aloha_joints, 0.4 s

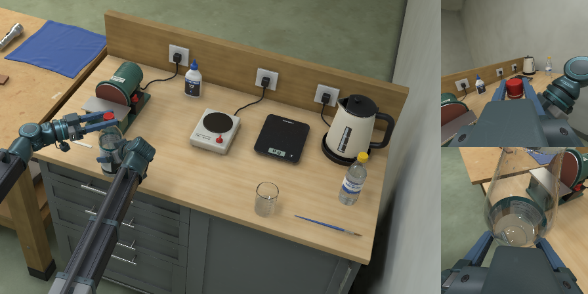R joints -7 153 161 42 -63 -63, 851 64 104, 37 64 -67, 86 -51 0, 75. L joints 5 111 127 91 -51 -91, 854 52 266, 69 -72 1, -72 -70 0, 34. Torso joints 675. Camera -232 -585 1397, 69 18 -71, 33 -94 8
[0.083, 0.111, 0.127, 1.589, -0.885, -1.589, 0.42, -0.113, 0.153, 0.161, 0.727, -1.108, -1.106, 0.94, 0.675]

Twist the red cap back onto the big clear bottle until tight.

[0.132, 0.139, 0.155, 1.587, -1.226, -1.579, 0.35, -0.085, 0.173, 0.180, 0.806, -1.307, -1.329, 0.81, 0.676]
